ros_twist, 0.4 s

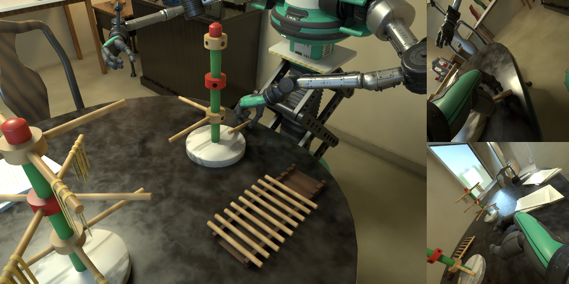R 638 -249 220, -11 96 -27, 99 11 1, 30, tips 15 24 124, 24 69 126, 6 69 125, -10 40 67, -21 39 59. L 370 53 21, 17 -9 -98, -31 94 -14, 20, tips 15 -29 124, 24 -64 126, 6 -65 126, -10 -41 66, -22 -39 60. Base. Camera 1019 674 627, -50 -61 -61, -78 63 0

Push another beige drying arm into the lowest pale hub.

right_twist: {linear: {x: 0.000, y: 0.000, z: 0.000}, angular: {x: 0.00, y: 0.00, z: 0.00}}
right_gripper: {position: 0.030}
right_thumb: {thumb_x: 0.000, thumb_y: 0.000, thumb_z: 0.000}
right_index: {index_x: 0.000, index_y: 0.000, index_z: 0.000}
right_middle: {middle_x: 0.000, middle_y: 0.000, middle_z: 0.000}
right_ring: {ring_x: 0.000, ring_y: 0.000, ring_z: 0.000}
right_little: {little_x: 0.000, little_y: 0.000, little_z: 0.000}
left_twist: {linear: {x: 0.051, y: 0.018, z: 0.017}, angular: {x: 0.04, y: -0.27, z: -0.05}}
left_gripper: {position: 0.021}
left_thumb: {thumb_x: 0.000, thumb_y: 0.000, thumb_z: 0.000}
left_index: {index_x: 0.000, index_y: 0.000, index_z: 0.000}
left_middle: {middle_x: 0.000, middle_y: 0.000, middle_z: 0.000}
left_ring: {ring_x: 0.000, ring_y: 0.000, ring_z: 0.000}
left_little: {little_x: 0.000, little_y: 0.000, little_z: 0.000}
cmd_vel: {linear: {x: 0.000, y: 0.000}, angular: {z: 0.000}}
